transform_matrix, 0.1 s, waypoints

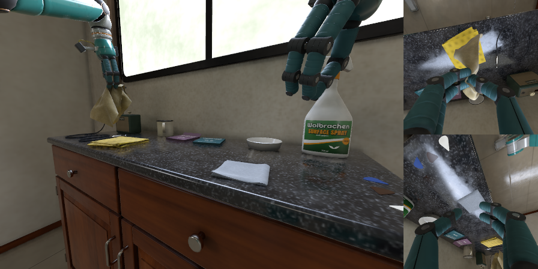R 445 47 976, 10 30 -95, -93 37 2, 31, tips 0 -25 145, 12 24 146, -12 23 146. L 490 660 1041, 15 6 -99, 22 97 9, 0, tips 0 4 141, 12 -7 144, -12 -6 144. Head 33 8. Camera 169 51 941, 83 54 -14, 55 -84 0
right matrix: -0.359 -0.928 0.103 0.445 -0.877 0.373 0.304 0.047 -0.320 0.019 -0.947 0.976; gripper: 0.031; thumb: 0.000 -0.025 0.145; index: 0.012 0.024 0.146; middle: -0.012 0.023 0.146
left matrix: -0.965 0.216 0.151 0.490 0.227 0.972 0.056 0.660 -0.134 0.089 -0.987 1.041; gripper: 0.000; thumb: 0.000 0.004 0.141; index: 0.012 -0.007 0.144; middle: -0.012 -0.006 0.144
head: 0.578 0.139

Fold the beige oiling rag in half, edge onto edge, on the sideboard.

right matrix: -0.322 -0.940 0.111 0.454 -0.871 0.340 0.353 0.092 -0.370 0.017 -0.929 0.970; gripper: 0.033; middle: -0.012 0.024 0.146
left matrix: -0.967 0.199 0.160 0.494 0.200 0.980 -0.008 0.586 -0.158 0.024 -0.987 1.065; thumb: 0.000 -0.013 0.131; index: 0.012 0.009 0.136; middle: -0.012 0.008 0.137
head: 0.576 0.146
